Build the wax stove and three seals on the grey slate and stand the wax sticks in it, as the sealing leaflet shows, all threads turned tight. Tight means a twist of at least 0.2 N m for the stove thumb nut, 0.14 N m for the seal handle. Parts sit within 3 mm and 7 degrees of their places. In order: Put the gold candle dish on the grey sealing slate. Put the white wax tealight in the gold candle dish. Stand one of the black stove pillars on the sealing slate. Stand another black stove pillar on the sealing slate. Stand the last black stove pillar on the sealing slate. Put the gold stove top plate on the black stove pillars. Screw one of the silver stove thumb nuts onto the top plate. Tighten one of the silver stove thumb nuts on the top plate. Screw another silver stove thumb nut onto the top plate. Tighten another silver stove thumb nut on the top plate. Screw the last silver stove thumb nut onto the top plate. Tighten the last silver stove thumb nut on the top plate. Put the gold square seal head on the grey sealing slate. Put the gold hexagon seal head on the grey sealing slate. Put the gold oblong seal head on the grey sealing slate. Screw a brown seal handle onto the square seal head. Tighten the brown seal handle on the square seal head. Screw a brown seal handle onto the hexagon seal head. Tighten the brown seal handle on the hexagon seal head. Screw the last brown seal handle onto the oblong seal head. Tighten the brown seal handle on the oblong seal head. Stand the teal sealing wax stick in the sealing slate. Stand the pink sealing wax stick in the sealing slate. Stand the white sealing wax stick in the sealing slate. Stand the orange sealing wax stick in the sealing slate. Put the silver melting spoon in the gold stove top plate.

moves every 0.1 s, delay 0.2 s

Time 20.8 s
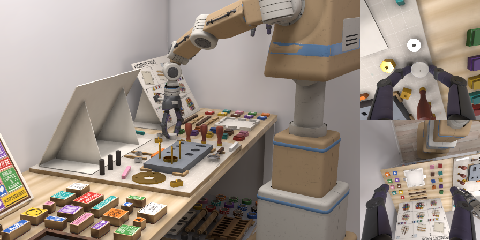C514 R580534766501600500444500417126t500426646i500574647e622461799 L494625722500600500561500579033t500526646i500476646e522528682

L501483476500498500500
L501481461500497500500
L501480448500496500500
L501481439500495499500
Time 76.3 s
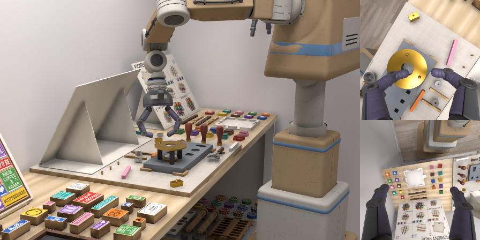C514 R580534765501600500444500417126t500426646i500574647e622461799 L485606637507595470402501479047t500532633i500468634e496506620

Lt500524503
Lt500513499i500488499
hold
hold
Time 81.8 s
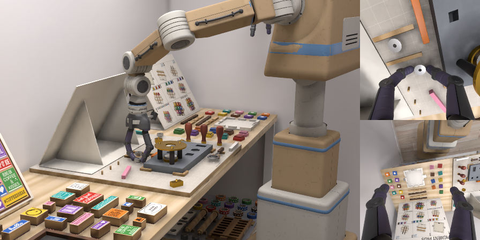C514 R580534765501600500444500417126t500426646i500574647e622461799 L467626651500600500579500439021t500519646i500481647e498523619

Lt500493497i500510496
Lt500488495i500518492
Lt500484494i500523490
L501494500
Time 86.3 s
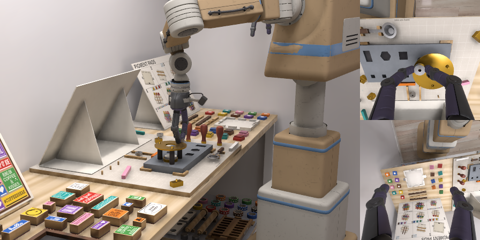C514 R580534765501600500444500417126t500426646i500574647e622461799 L501607644501600500436500423017t500517646i500483646e503513598

L501499500500561500500
L501499500500562500500
L501499500500561500500
L501499500500562500500e498496504
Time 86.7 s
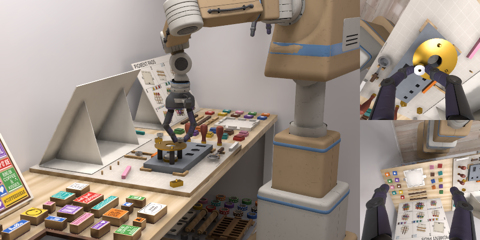C514 R580534765501600500444500417126t500426646i500574647e622461799 L501607644500600500401500488017t500517646i500483646e503511598

L501499500500561500500
L501499501500561501500
L501499501500562501500
L501499500500562500500
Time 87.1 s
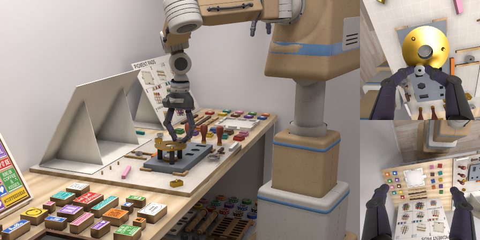C514 R580534765501600500444500417126t500426646i500574647e622461799 L500607644500600500436500577017t500517646i500483646e502510599

L501499500500560500500e499497501
L502499500500560500500
L502499501500562500500
L502499501500563500500
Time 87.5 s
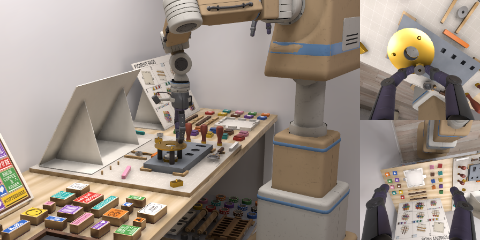C514 R580534765501600500444500417126t500426646i500574647e622461799 L500607644500600500505500600017t500517646i500483646e502509599

L502499500501562500500e499496502
L502499500501561500500
L502499500500557500500
L501499500500538500500
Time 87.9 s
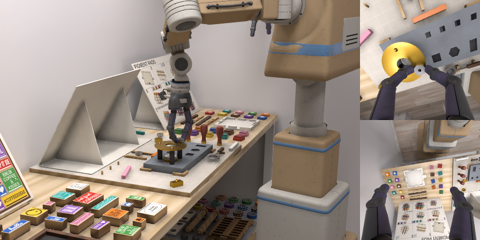C514 R580534765501600500444500417126t500426646i500574647e622461799 L501607645500600501586500552017t500517646i500483646e502508599

L501499500500516500500
hold
hold
L501499500500499500500t500490496i500515494
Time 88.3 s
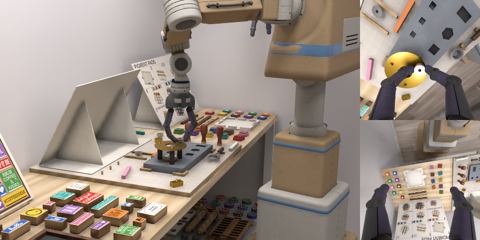C514 R580534765501600500444500417126t500426646i500574647e622461799 L501607645500600501595500530017t500517646i500483646e502508599

L501499500500498500500t500497499i500505499
L501499500500496500500t500501500i500499500
L501499500500491500500t500503500i500497500
L501499500500471500500t500504500i500495500
L501498500500451500500
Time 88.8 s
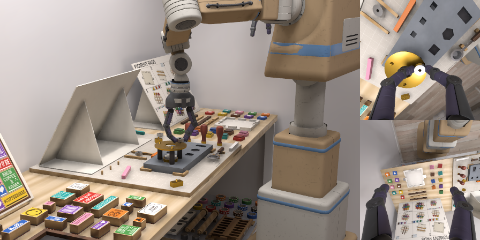C514 R580534765501600500444500417126t500426646i500574647e622461799 L501608645500600501593499537021t500519646i500481647e502508599

L501497500500441500500t500502500e499499503
L502498500500437500500t500502500
L502498500499438500500
L502498499499437500500
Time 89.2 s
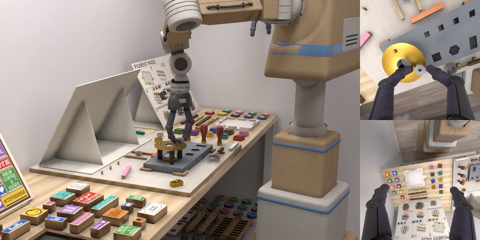C514 R580534765501600500444500417126t500426646i500574647e622462799 L500607645500600501542499591029t500522646i500477647e502508599

L501498500500438500500
L501498500500437500500
L501498500500438500500
L502498500500438500500e499499503
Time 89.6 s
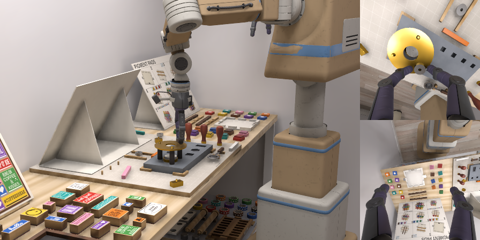C514 R580534765501600500444500417126t500426646i500574647e622462799 L501607644500600500466500594030t500523646i500477647e503510598

L502498501500438500500
L501498501500438500500
L502499500499439500500
L501498500500437500500
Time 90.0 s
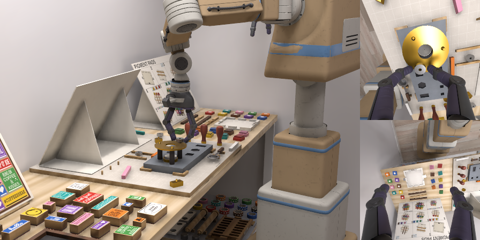C514 R580534765501600500444500417126t500426646i500574647e622461799 L501607644500600501403500523030t500523646i500477647e503510598

L502498500500439500500
L502498500500438500500e500502501
L502499500500437500500
L501499501500438500500
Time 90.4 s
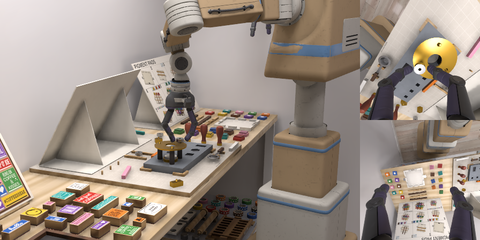C514 R580534765501600500444500417126t500426646i500574647e622461799 L501607644500600500415500448030t500523646i500477647e503512598

L501499500500437500500e499500502
L501498500500438500500
L501498500500437500500
L502499500500437500500
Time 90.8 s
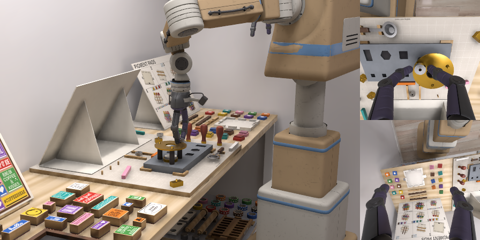C514 R580534765501600500444500417126t500426646i500574647e622461799 L501607644500600500497500400030t500523646i500477647e503512598

L501499501500437500500
L501499500500438500500
L501499500500437500500e500501500
L502499500500442500500
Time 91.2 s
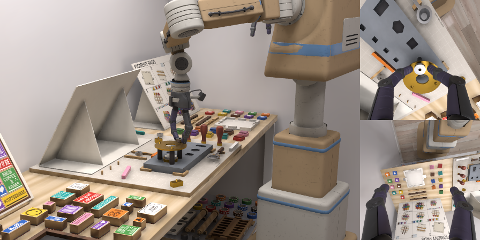C514 R580534765501600500444500417126t500426646i500574647e622461799 L501607644500600500576500435030t500523646i500477647e503514597

L501498500500463501500
L501498500500485501500
hold
hold
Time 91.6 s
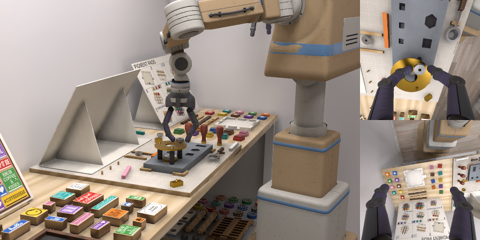C514 R580534765501600500444500417126t500426646i500574647e622461799 L501607644500600500599500485030t500523646i500477647e504514597

Lt500495500i500505500
hold
Lt500495500i500505500
Lt500501500i500505500
Lt500496499i500506498
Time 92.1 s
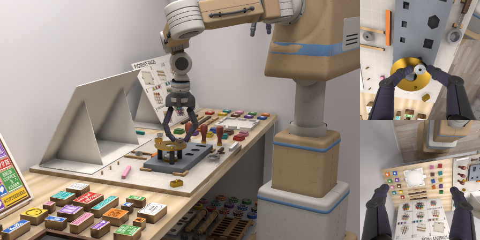C514 R580534765501600500444500417126t500426646i500574647e622461799 L501607644500600500599500485022t500520646i500482647e504514597

Lt500491497i500513495
Lt500485494i500519491
Lt500485494i500520491
L502498500500504500500t500485494
L502498500500524500500i500520492
L502498500500547500500e498496503
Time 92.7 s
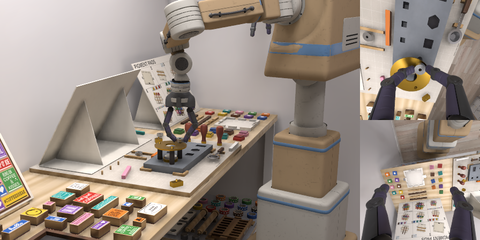C514 R580534765501600500444500417126t500426646i500574647e622461799 L501607644500600500599500484019t500518646i500483646e504514597

L501498500500561500500
L501498500500563500500
L501498500500563500500
L502498501500563500500
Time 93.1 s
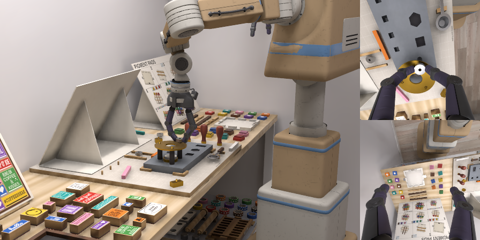C514 R580534765501600500444500417126t500426646i500574647e622461799 L501607644500600500568500427018t500518645i500483646e503513597

L502498501500564500500e498497503
L501498500500563500500
L501498500500564500500
L502498500500562501500
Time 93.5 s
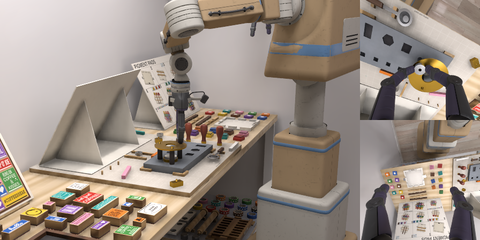C514 R580534765501600500444500417126t500426646i500574647e622461799 L501607644500600501474501403018t500518645i500483646e503512598

L502498501500562501500e498497504
L502498501500562500500
L501498501500563500500
L502498500500563500500
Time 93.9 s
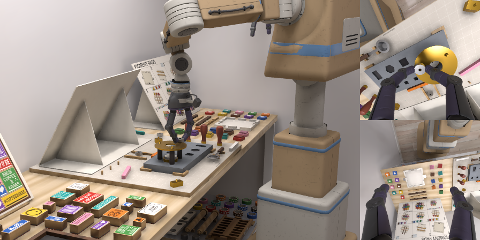C514 R580534765501600500444500417126t500426646i500574647e622461799 L501607644500600500414500449018t500518646i500483646e503511598

L502498500500563501500e498495503
L502498500500564501500
L502498500500564500500
L502498500500563500500
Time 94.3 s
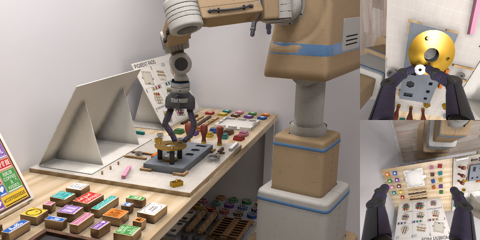C514 R580534765501600500444500417126t500426646i500574647e622461799 L501607644500600500411500546018t500518646i500483646e502510599

L501498500500562500500
L501498500500563501500
L502498500500563501500e498495504
L502498500500564500500
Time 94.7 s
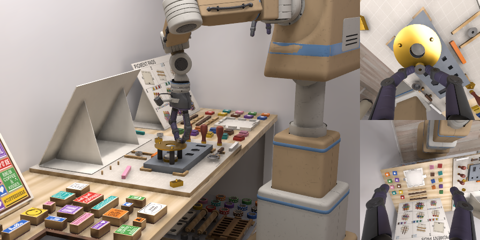C514 R580534765501600500444500417126t500426646i500574647e622461799 L501607644500600500469500595018t500518646i500483646e502510599

L501498500500564500500
L501498500500563500500
L502498500500564500500
L502498500500558500500
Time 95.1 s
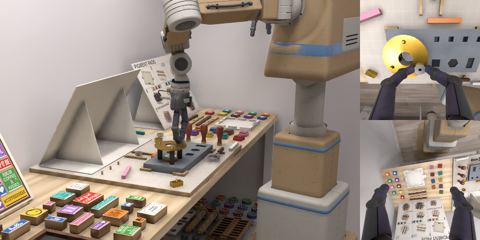C514 R580534765501600500444500417126t500426646i500574647e622461799 L501608644500600500555500583018t500518646i500483646e502509599

L501498500500539500500
hold
L501498500500503500500
hold
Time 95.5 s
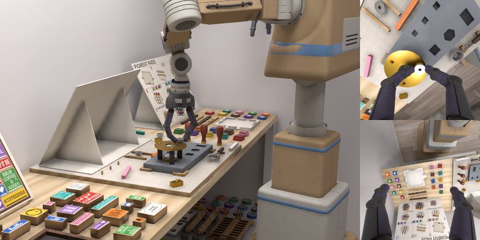C514 R580534765501600500444500417126t500426646i500574647e622461799 L501608644500600500595500531018t500518646i500483646e502508599

hold
L501498500500499500500t500490496i500515494
L502498500500498500500t500496499i500505498
L502498500500496500500t500501500i500499500
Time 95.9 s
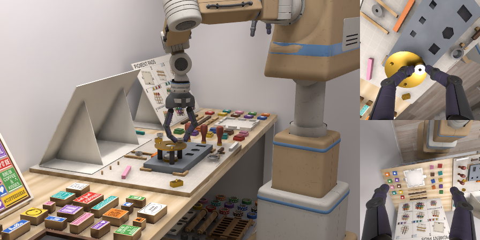C514 R580534765501600500444500417126t500426646i500574647e622461799 L501608644500600500595500531018t500518646i500483646e502508599

L501498500500491500500t500503500i500497500e499498502
L501498500500472500500t500504500i500497500
L501498501500452500500
L502498500500441500500
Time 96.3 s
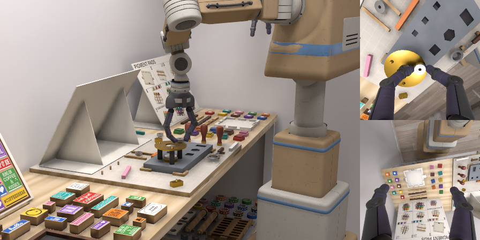C514 R580534765501600500444500417126t500426646i500574647e622461799 L501607644500600500583499556026t500522646i500479646e502508599

L502498500500438501500t500501500i500498500e499499502
L501498500500438501500
L501498501500439500500t500501500
L502498500500437499500
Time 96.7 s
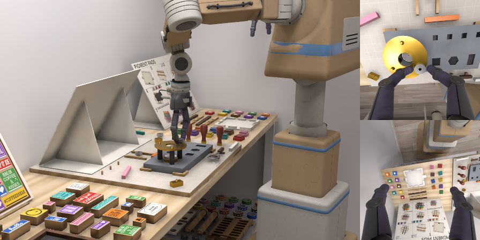C514 R580534765501600500444500417126t500426646i500574647e622461799 L501607644500600500509500600029t500523646i500477647e502508599

L501498500500438500500
L501498500499437500500
L502499500500439500500
L502499501500438500500e499500501
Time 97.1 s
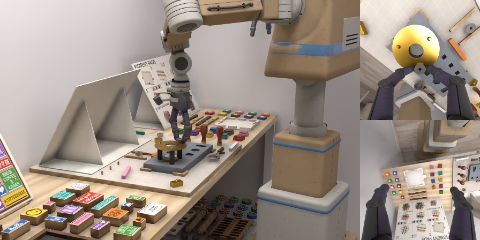C514 R580534765501600500444500417126t500426646i500574647e622461799 L501607644500600500429500571030t500523646i500477647e503510598

L501498500500437500500
L501498501500438500500
L502498500500437500500
L501498500500438500500
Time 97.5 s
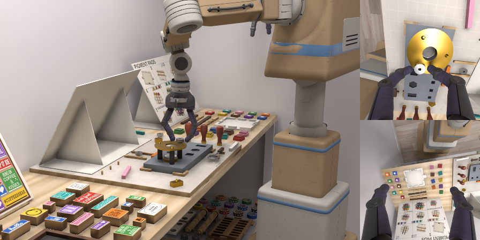C514 R580534765501600500444500417126t500426646i500574647e622461799 L501607644500600501400500490030t500523646i500477647e503511598

L501499500500437500500e499500502
L501499500500438500500
L501498501500438500500
L502498500500437499500
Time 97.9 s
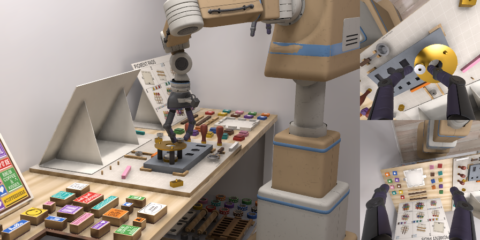C514 R580534765501600500444500417126t500426646i500574647e622461799 L501607644500600500445500416030t500523646i500477647e503511598

L502499500500439500500
L502499500500439500500
L501499501500438500500e499501502
L501499500500437500500
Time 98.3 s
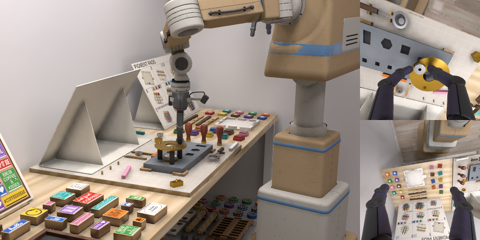C514 R580534765501600500444500417126t500426646i500574647e622461799 L501607644500600500518500402030t500523646i500477647e503513597

L501499500500438500500
L502499500500438500500
L501499500500441500500e499499502
L501499500500462500500
